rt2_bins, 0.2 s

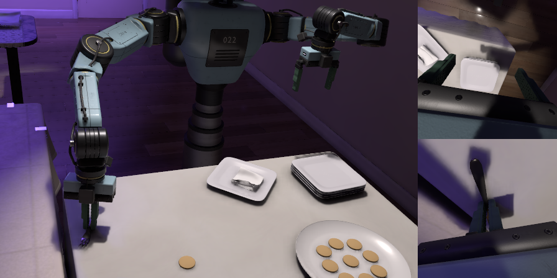R 562 -523 14, 16 -6 -98, 36 93 0, 7. L 349 190 245, 0 0 -100, 0 100 0, 110. Camera 1390 -621 737, -79 37 -49, 36 93 11

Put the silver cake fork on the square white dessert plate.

0 128 128 137 128 128 128 255 128 128 128 128 128 128 0
